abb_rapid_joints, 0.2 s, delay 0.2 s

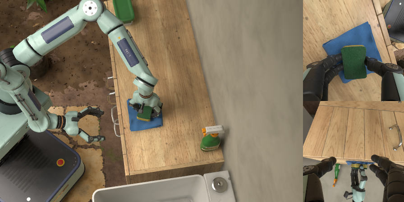R joints -83 76 -25 123 28 -58 -55, 413 307 845, 60 61 -53, -71 70 0, 99, tips 0 -61 177, 15 60 178, -15 60 178. L joints 65 49 57 99 -90 76 22, 540 494 856, 0 0 -100, -92 -40 0, 49, tips 0 37 176, 15 -35 178, -15 -35 178. Torso joints 526. Camera 1002 -119 2509, -25 36 -90, 81 59 1
T_ROB_R: MoveAbsJ [-82.8,76.3,-24.6,122.7,28.1,-58.3,-54.5], vmax, fine, tool0;
T_ROB_R: g_MoveTo 99.1;
T_ROB_R: Set_thumb [0.0,-61.5,176.8];
T_ROB_R: Set_index [15.2,60.5,178.4];
T_ROB_R: Set_middle [-15.2,59.8,178.2];
T_ROB_L: MoveAbsJ [65.3,48.6,57.1,99.1,-90.3,76.1,21.6], vmax, fine, tool0;
T_ROB_L: g_MoveTo 49.2;
T_ROB_L: Set_thumb [0.0,36.6,176.1];
T_ROB_L: Set_index [15.2,-35.1,177.8];
T_ROB_L: Set_middle [-15.2,-34.9,177.7];
Set_torso [526.4];

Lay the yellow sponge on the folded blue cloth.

T_ROB_R: g_MoveTo 99.4;
T_ROB_R: Set_thumb [0.0,-61.7,176.8];
T_ROB_R: Set_index [15.2,60.9,178.4];
T_ROB_R: Set_middle [-15.2,60.2,178.1];
T_ROB_L: g_MoveTo 86.4;
T_ROB_L: Set_thumb [0.0,55.8,176.6];
T_ROB_L: Set_index [15.2,-52.8,178.0];
T_ROB_L: Set_middle [-15.2,-54.4,178.2];
